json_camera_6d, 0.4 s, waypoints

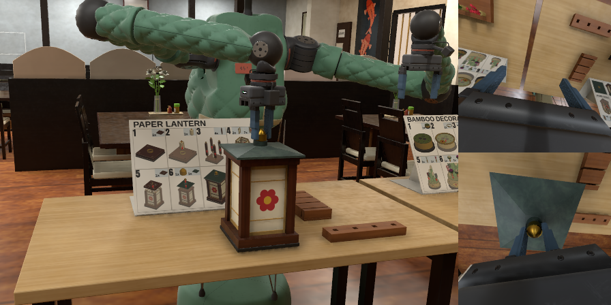R 81 -46 1144, -2 98 21, 82 -10 56, 29. L 583 -179 1402, -3 98 21, -95 4 -30, 110. Base. Camera 473, 3 -98 -21
{"right": {"position": [0.081, -0.046, 1.144], "rotation": [-0.567, -0.189, 0.802, 0.823, -0.101, 0.559], "gripper": 0.029}, "left": {"position": [0.583, -0.179, 1.402], "rotation": [0.297, 0.211, -0.931, -0.955, 0.038, -0.295], "gripper": 0.110}, "base": [0.000, 0.000, 0.000]}

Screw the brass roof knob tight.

{"right": {"position": [0.081, -0.045, 1.144], "rotation": [0.316, -0.198, 0.928, 0.948, 0.090, -0.304], "gripper": 0.000}, "left": {"position": [0.583, -0.179, 1.402], "rotation": [0.297, 0.211, -0.931, -0.955, 0.037, -0.295], "gripper": 0.110}, "base": [0.000, 0.000, 0.000]}
